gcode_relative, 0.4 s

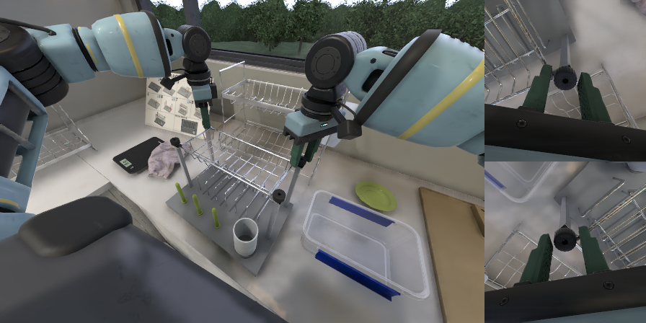R 499 37 1088, 0 0 -100, -79 61 0, 33. L 547 357 1086, 0 0 -100, 73 68 0, 33. Base. Head 26 43. Camera 171 37 1353, 65 33 -68, 45 -90 0

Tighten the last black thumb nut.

T1 G91 G1 X0.5 Y0.4 Z-0.3 A0.0 B0.0 C3.4 S0.2
T2 G91 G1 X0.0 Y0.4 Z0.5 A-0.1 B-0.1 C3.3 S0.0
